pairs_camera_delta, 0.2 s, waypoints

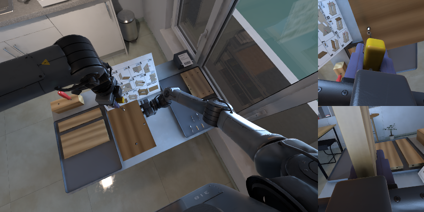R -158 47 782, -91 38 -15, -41 -86 30, 20. L -177 -17 562, 0 35 94, -5 94 -35, 26. Base. Camera 961, 0 -33 -94

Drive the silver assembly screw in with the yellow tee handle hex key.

R: position x=-1 y=+0 z=+1 rotation rx=+0.0 ry=+0.7 rz=+0.0 grip=-20 | L: position x=+0 y=+1 z=+1 rotation rx=-0.1 ry=+0.0 rz=+0.1 grip=-25 | base forward=+0 left=+0 turn_left=+0.0
